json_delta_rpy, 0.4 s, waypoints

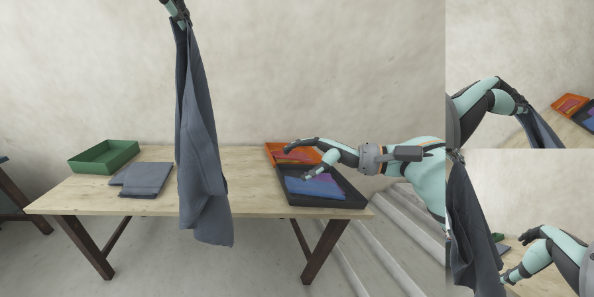R 477 -174 1161, 0 85 -52, 94 18 29, 71, tips 12 -3 105, 18 81 105, 3 81 105. L 509 66 1426, 38 -47 -80, -86 13 -49, 0, tips 12 -34 106, 18 -43 106, 3 -43 106. Base. Head 0 18. Camera 181 -1 1355, 88 0 -47, 0 -100 0

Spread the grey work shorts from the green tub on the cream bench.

{"right": {"position": {"x": 0.1, "y": 0.1, "z": 0.3}, "grip": 0.87, "thumb": {"thumb_x": 0.1, "thumb_y": 0.1, "thumb_z": 0.0}, "index": {"index_x": 0.0, "index_y": 0.2, "index_z": 0.0}, "middle": {"middle_x": 0.0, "middle_y": -0.5, "middle_z": 0.2}}, "left": {"position": {"x": -0.4, "y": 0.2, "z": 0.7}, "rotation": {"roll": -0.1, "pitch": 0.0, "yaw": 0.0}, "thumb": {"thumb_x": 3.3, "thumb_y": -24.1, "thumb_z": -10.5}, "index": {"index_x": -1.8, "index_y": 17.1, "index_z": -8.0}, "middle": {"middle_x": 1.0, "middle_y": 8.3, "middle_z": -4.6}}, "base": {"forward": -0.1, "left": -0.3, "turn_left": 0.0}, "head": {"pan": 0.0, "tilt": 0.1}}
